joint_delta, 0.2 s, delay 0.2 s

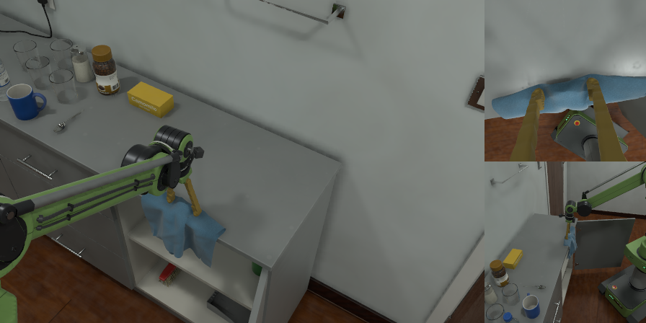R joints 39 21 122 0 85 5, 582 -433 816, 6 -6 -100, -69 -73 0, 74. Torso joints 25. Camera -288 -367 1893, 67 -18 -72, -22 -97 3

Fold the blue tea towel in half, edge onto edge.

R503541485500497497499
